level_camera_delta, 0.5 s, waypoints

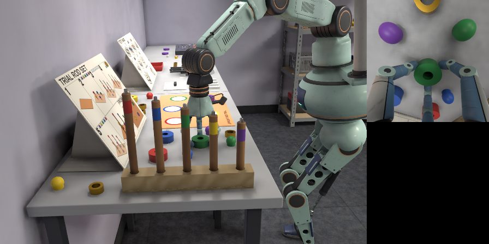R 38 419 936, 1 100 0, 0 0 -100, 49, tips 0 -32 146, 29 17 146, -28 16 146. Base. Camera 433, -1 35 94, 100 4 0

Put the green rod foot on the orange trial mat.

R499485505500500500483t500520492i473486487m527484486
